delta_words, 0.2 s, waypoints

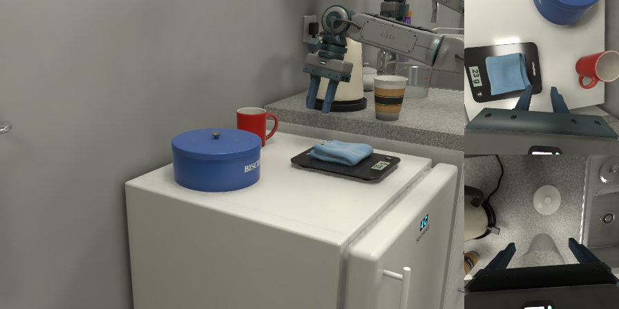R 515 189 1763, 0 100 0, 58 0 82, 110. L 212 299 1294, -21 98 -7, -68 -9 73, 37. Camera 425, 0 31 95, 100 1 0

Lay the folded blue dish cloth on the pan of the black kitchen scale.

R tipaway 0 L right 22 down 15 near 17 tipaway 4 ccw 8 tipright 8 close 7
